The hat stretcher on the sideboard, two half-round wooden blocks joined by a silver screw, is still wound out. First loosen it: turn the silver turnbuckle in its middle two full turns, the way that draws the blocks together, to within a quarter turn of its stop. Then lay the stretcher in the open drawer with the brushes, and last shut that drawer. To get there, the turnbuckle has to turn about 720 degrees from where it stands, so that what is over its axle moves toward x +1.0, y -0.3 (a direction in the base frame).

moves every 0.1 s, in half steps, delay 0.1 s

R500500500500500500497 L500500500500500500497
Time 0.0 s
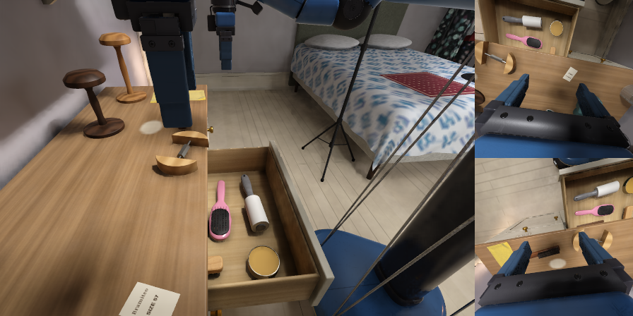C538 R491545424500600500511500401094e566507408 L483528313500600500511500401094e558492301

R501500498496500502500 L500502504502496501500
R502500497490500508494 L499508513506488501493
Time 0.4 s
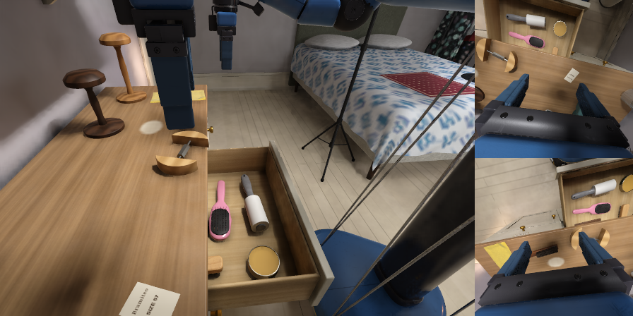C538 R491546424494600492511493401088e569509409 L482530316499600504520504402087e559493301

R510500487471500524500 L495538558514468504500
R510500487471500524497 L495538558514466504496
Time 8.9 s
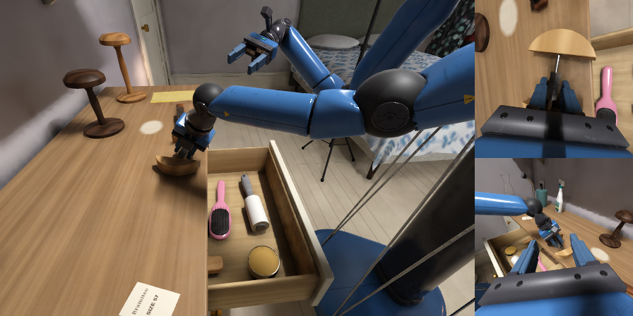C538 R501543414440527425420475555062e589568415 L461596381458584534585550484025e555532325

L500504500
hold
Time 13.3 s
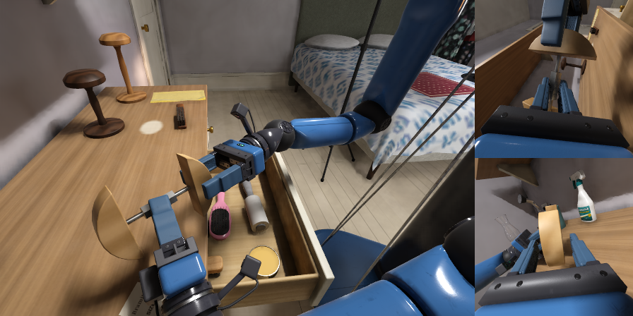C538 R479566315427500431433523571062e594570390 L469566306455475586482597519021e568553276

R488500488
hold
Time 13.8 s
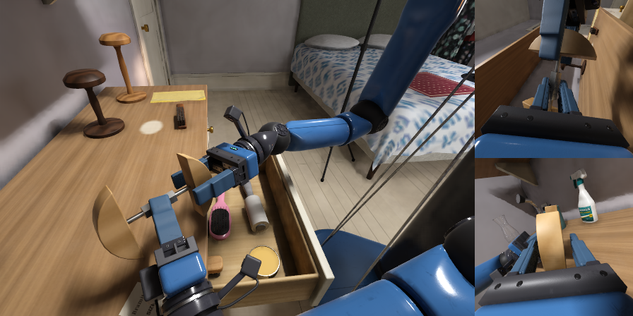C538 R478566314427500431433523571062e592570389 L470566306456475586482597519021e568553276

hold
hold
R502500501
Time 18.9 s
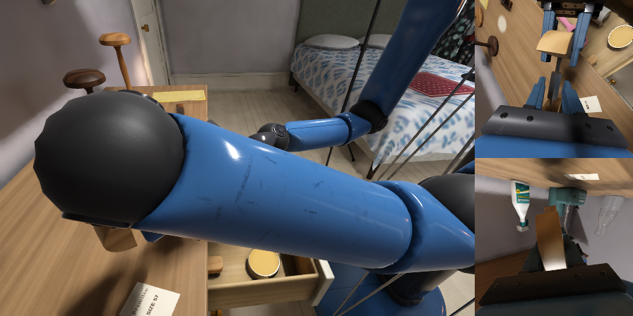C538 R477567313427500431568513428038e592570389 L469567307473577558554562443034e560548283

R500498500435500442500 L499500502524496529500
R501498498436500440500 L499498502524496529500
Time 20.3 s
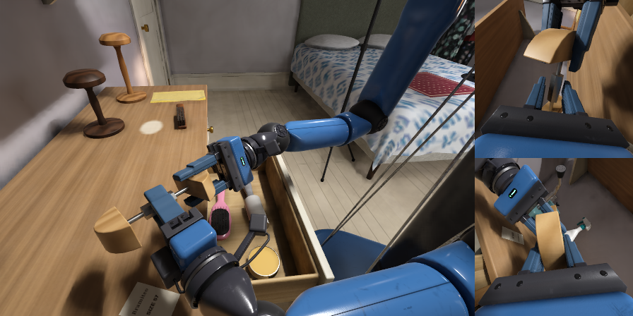C538 R477566313427501432453427549038e592570389 L468566308434487574492599510034e584563282

R502498501448500454500 L500496500522494521500
R501498498464500466500 L500496500515494514500
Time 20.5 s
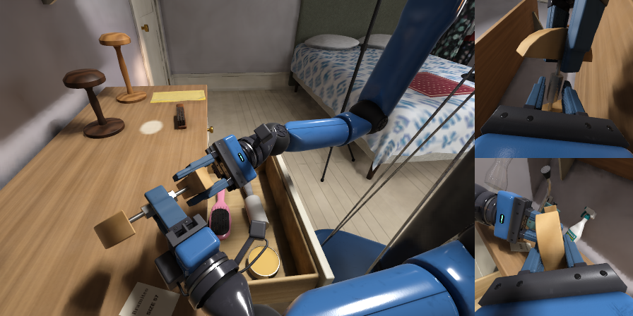C538 R477567313427500432444441559038e592570389 L468566308434479572486598516034e583563282

R501496498480500483500 L502496501507498507500
hold
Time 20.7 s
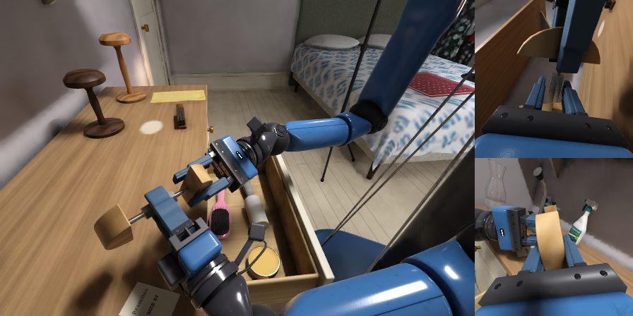C538 R477567313427501432440451563038e592570389 L468565308434475571483597518034e583563283

R502498501
R502498501 L502500501500500500475
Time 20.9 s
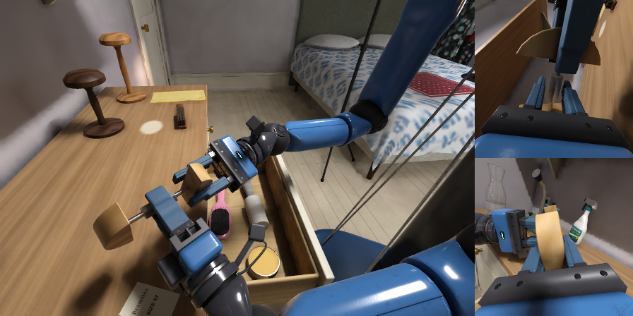C538 R477567313427500432440451563038e592570389 L468565308434474571482597519034e583563283

hold
hold
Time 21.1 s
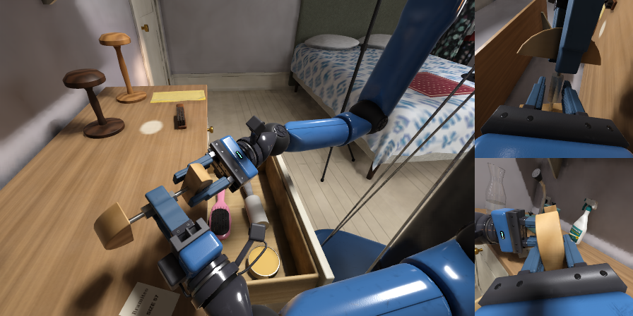C538 R477567313427500432440451563038e592570389 L468565308434474571482597519034e583563283

L500498500
hold
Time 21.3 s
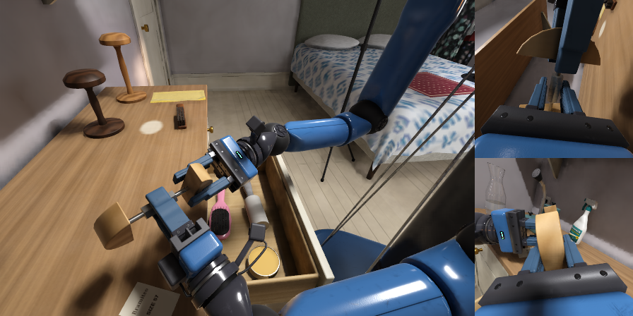C538 R477566313427500431440451563038e592570389 L468566308434474571483597519022e583563283

hold
hold
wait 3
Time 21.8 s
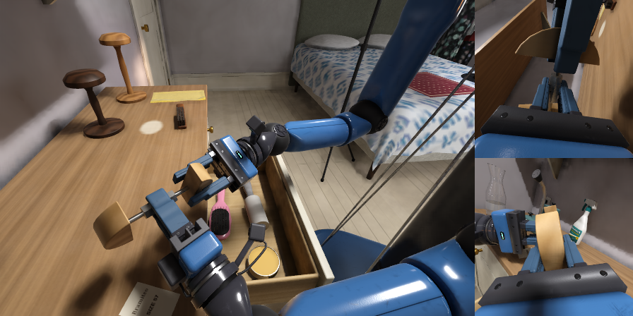C538 R477566313427500432440451564038e592570389 L468565308434474571482597519021e583563283

R502498501
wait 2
R503498499517500515500 L500498500496500495500
R503498499534500533500 L502500501488500488500
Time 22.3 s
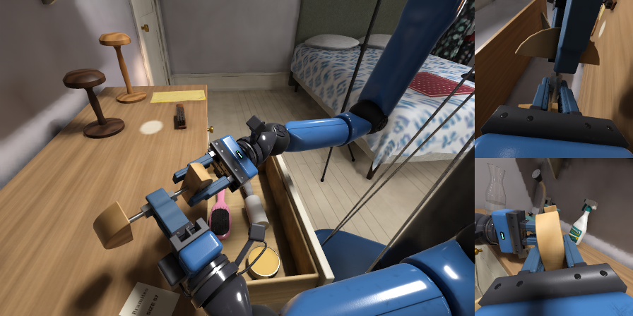C538 R477566313427500432445441559038e592570389 L468565308434478572485598516021e583563283

R503498499554500549500 L502502501481500481500
R502498501571500564500 L501502503476500478500
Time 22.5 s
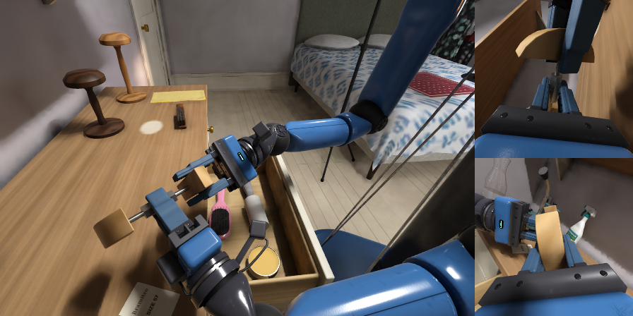C538 R477566313427500432455425548038e592570389 L468566308433486573491599510021e585564283

R500498500577500570500 L499502502472500476500
R500500500578500571500 L500504500472500476500
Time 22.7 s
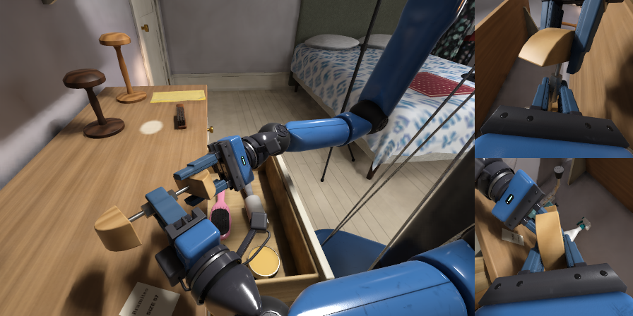C538 R477566313427500432485402516038e592570389 L468566308432504574503600497021e585564283

R501500498578500571500 L500502500472500476500
R500498500578500571500 L500502500472500476500
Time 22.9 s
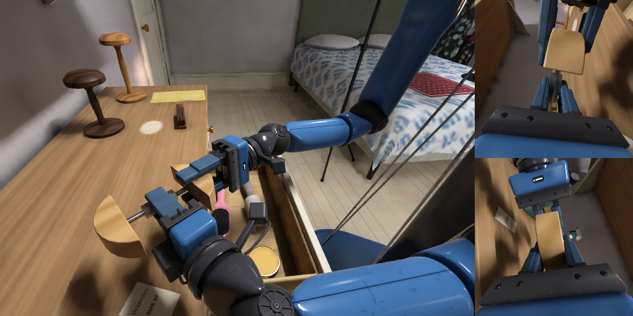C538 R477566313427499432506400494038e592570389 L468567308433515573510599489021e585564283

R500498500578500571500 L500502500472498476500
R500498500580500572500 L500502500472498476500
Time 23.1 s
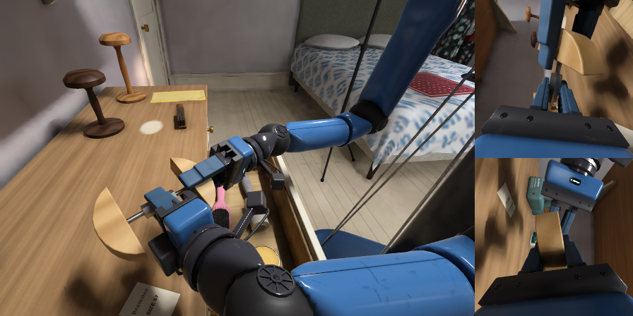C538 R477566313427499432532412466038e592570389 L468567308435529570520596479021e583563283

R500500500578500571500 L500504500473498474500
R500500500578500571500 L500504500473500474500
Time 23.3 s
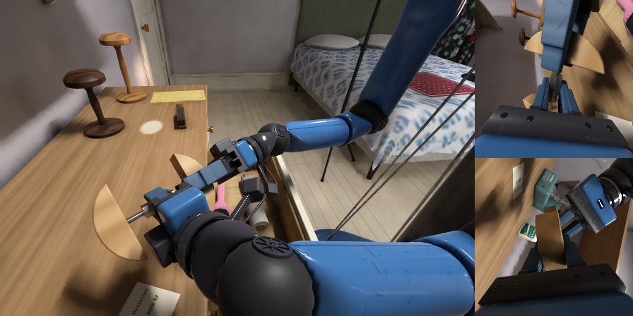C538 R477566313427500431554438443038e591570389 L468567308438542567529591469021e580562283

R500500500578500571500 L502504501472500476500
R502498501577500573500 L503502499472500476500
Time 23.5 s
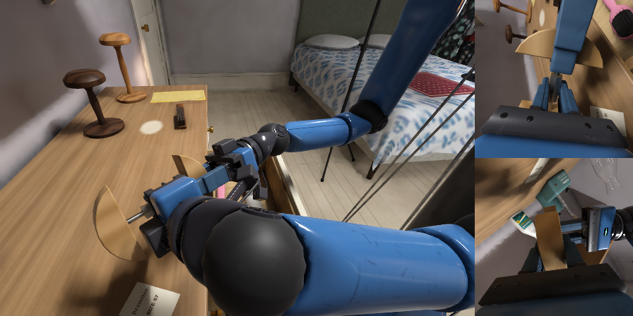C538 R477566313427500432566473430038e591570389 L468568308443554562537584460021e577560284

R502498501579500574500 L503502499472500476500
R500498500578500571500 L503502499472500476500
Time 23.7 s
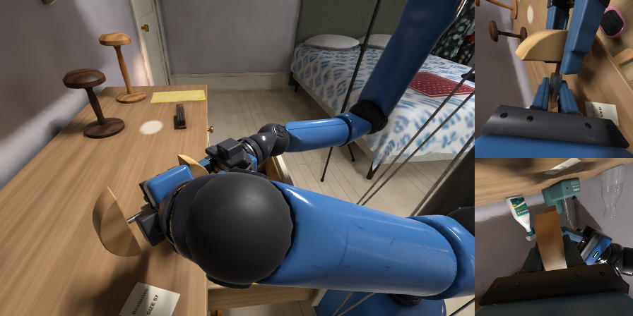C538 R477566313427500431568514428038e591570389 L468568307449566555545575452021e573557285

R500498500578500571500 L503502499473500474500
R500500500578500571500 L503502499473500474500
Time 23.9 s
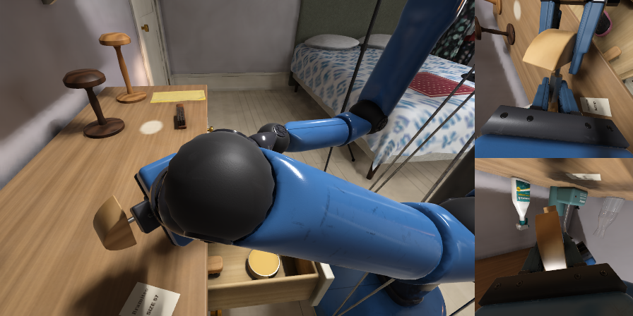C538 R477566313427500431559552438038e591570389 L468568307456576548552565445021e568554286

R500498500577500573500 L503502499472500476500
R500498500577500573500 L503502499472500476500
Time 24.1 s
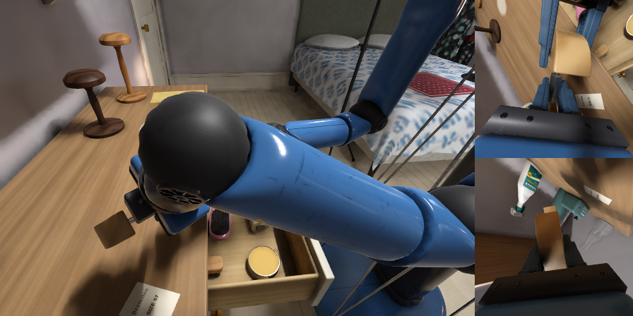C538 R477566313427500431540581458038e591570389 L469569307463584540557554439021e564551288

R501498498577500573500 L503500499473500474500
R501498498575500569500 L503500499475500475500
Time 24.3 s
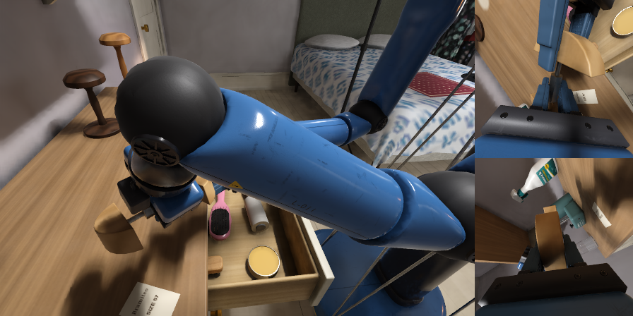C538 R477566313427500432514598485038e591570389 L469569307472591530562541433021e559547290

R503498499562500556500 L503500499479500480500
R503498499543500540500 L503498499485498486500
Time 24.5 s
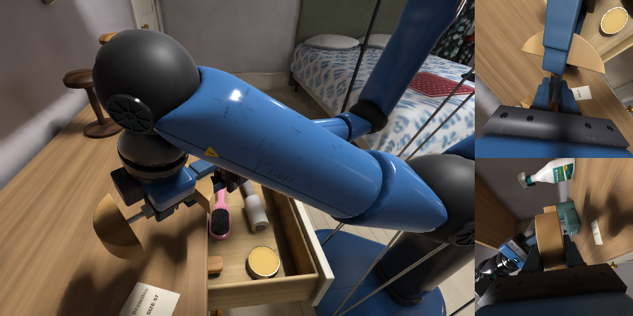C538 R477566313427501432492599510038e591570389 L469569307480595523565530430021e555543292

R501498498521500522500 L500498500493498493500
R500498500506500509500
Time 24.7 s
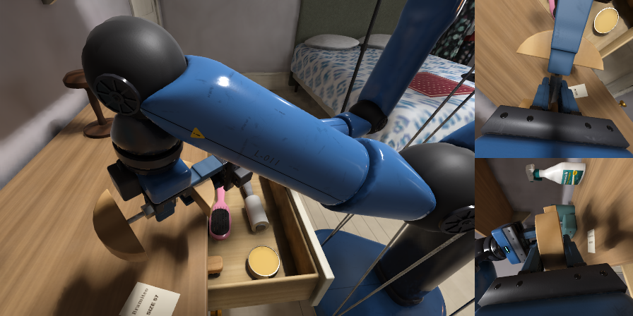C538 R477566312427501432483597519038e591570388 L469569306483597519566526429021e554542293

hold
R503498499 L502498501
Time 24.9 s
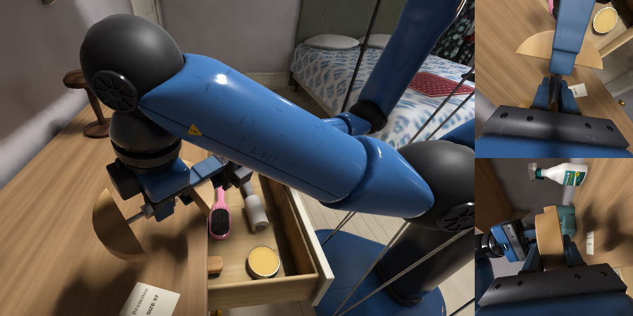C538 R477566313427500431482596520038e591570388 L469569306483597519566526430021e554541293

R503498499498500499516
hold
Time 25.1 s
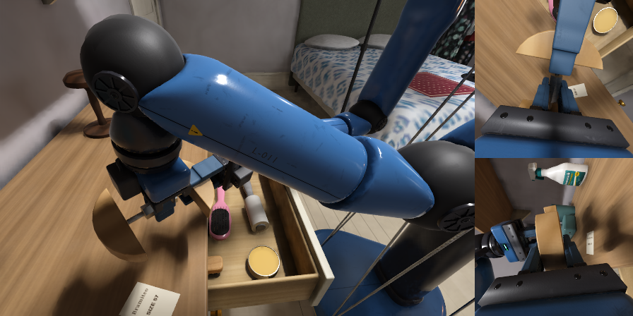C538 R477566313427501431483597519038e591570389 L469569306483597519566526430021e554542293

hold
hold
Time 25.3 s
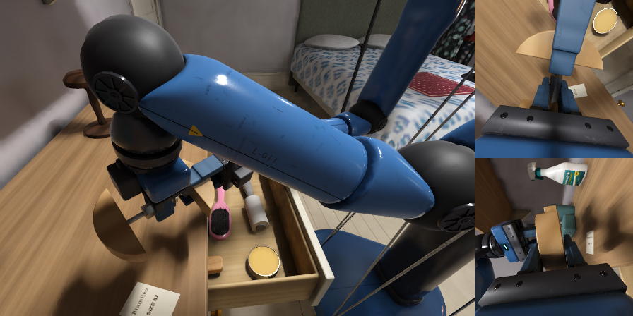C538 R477566312427501431483597519054e591570389 L469569306483597519566526430021e554542293

hold
hold
R503498502
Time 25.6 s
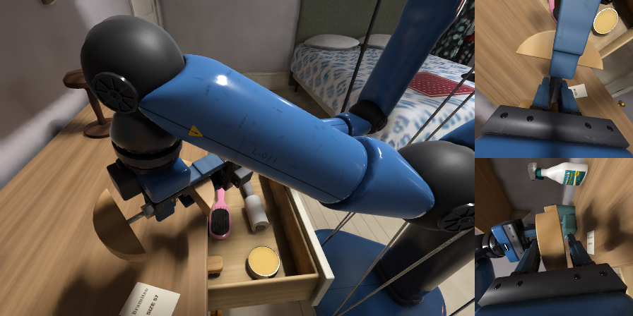C538 R477566312427500431483597519054e591570388 L469569306483597519566526430021e554542293

R513498510
R522500521
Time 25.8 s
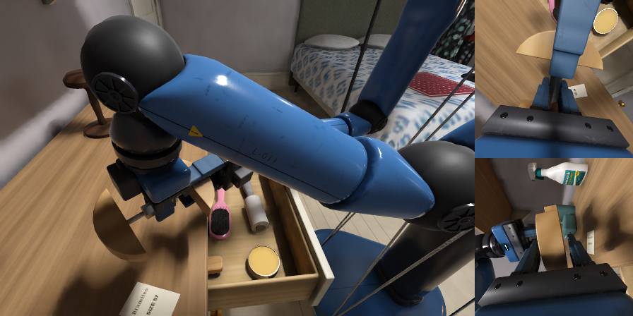C538 R477566313427500431483597519054e592570389 L469569306483597519566526430021e554542293

R536500534
R547498543 L503498502499502502500
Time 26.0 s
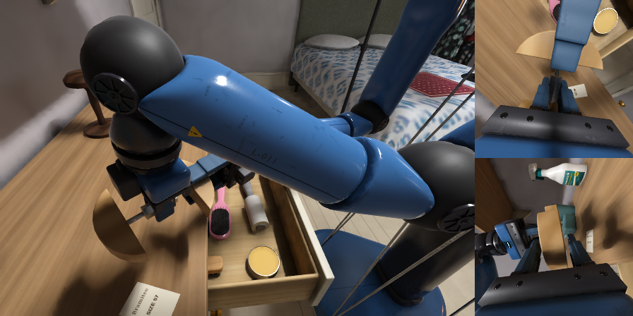C538 R480566316427501431483597519054e596571392 L469569306483597519566526430021e554542293

R552498546 L516504505496506502500
R552498548502500501500 L531514510495512501500
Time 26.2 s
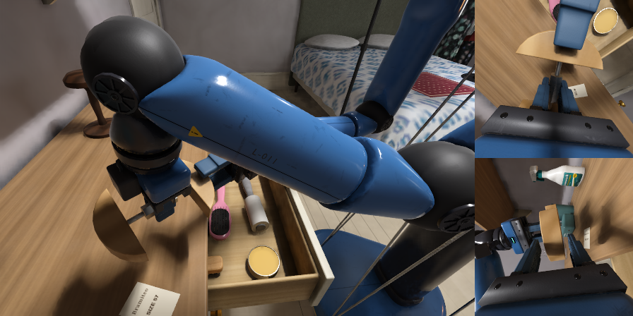C538 R486566321427501431483597519054e603572395 L470570307482597519565526429021e555543293

R560506555511498493500 L555526517492520502500
R572516563521498485500 L574534522488528504500
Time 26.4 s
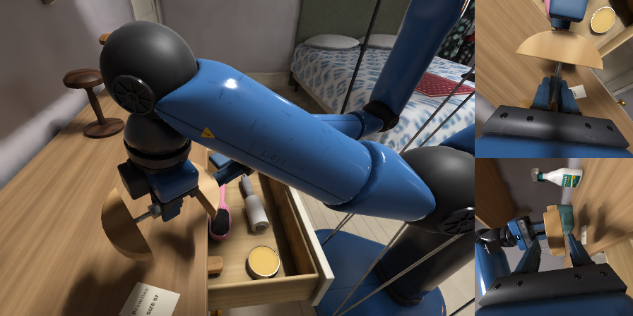C538 R492567326427502431483596521054e610572398 L474572308483597518561525425021e560547295

R576526567526498481500 L581540524488530504500
R576534567527498479500 L581540524488528504500
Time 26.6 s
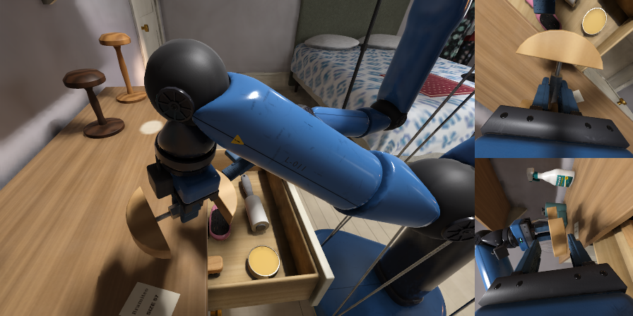C538 R500569334428514432490595530054e619572401 L482576311483597515552522417021e567554296

R576540567527498479500 L580544523488528504500
R576542567526498481493 L576548521488530504500
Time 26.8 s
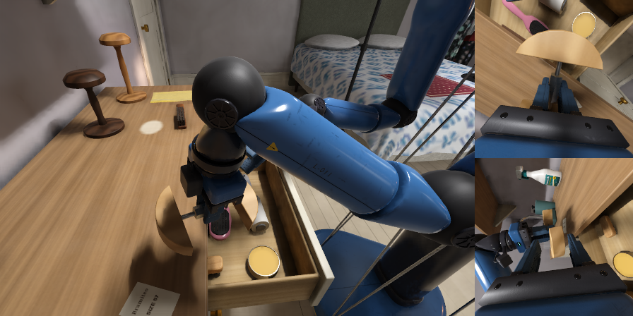C538 R508573341430526433497592539054e627571403 L492581313482598512542519411021e576559297

R574542566526498481500 L571556518486530503500
R576542567527498479485 L566562515486528503500
